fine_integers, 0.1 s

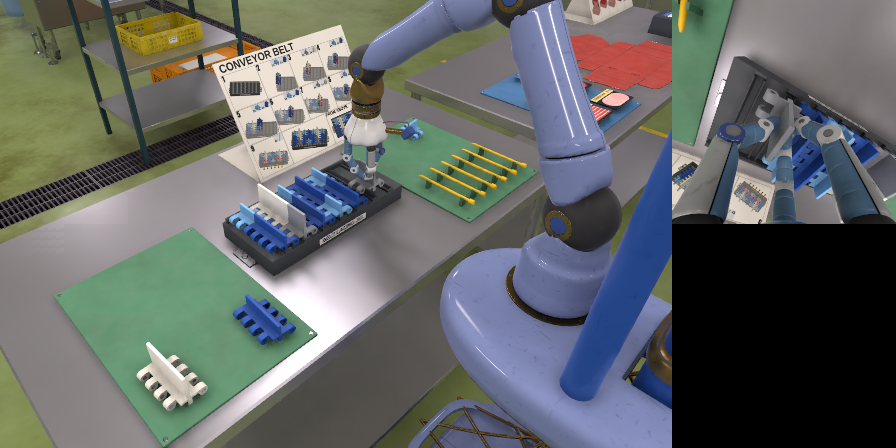R 520 -5 94, 0 -3 -100, 0 100 -3, 1, tips 0 -12 146, 6 4 145, -5 4 145. Base. Camera -137 717 725, 56 -54 -62, -69 -72 0
51994,-538,9357,66,31378,-462,111,0,-1210,14594,625,353,14486,-518,373,14503,0,0,0

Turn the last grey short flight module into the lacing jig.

51874,-518,9172,361,31226,-205,1348,0,1287,12992,-676,-1444,13090,586,-1425,13305,0,-24,0
